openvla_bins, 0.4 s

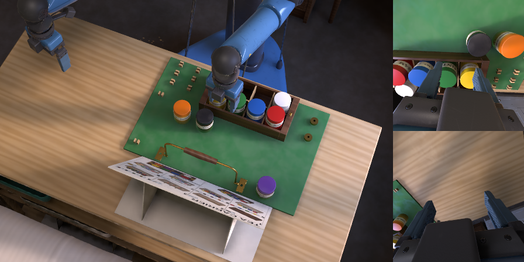R -409 -214 1633, 0 43 90, -76 -59 28, 94. L 79 -86 1679, 1 43 90, -85 -47 23, 59. Base. Camera 1614, 0 -43 -90

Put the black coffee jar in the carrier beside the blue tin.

128 128 128 128 128 128 255 90 143 142 128 115 104 161 128 128 128
